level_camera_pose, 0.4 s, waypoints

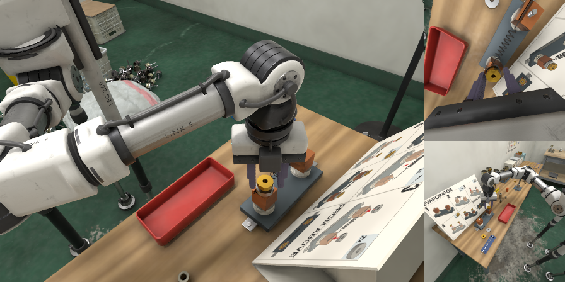R 56 424 321, 1 100 0, 100 -1 -5, 39. Camera 527, -7 70 71, 99 10 0
R514606330501600500600499495039

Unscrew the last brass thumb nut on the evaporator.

R514606330500600500559500419039
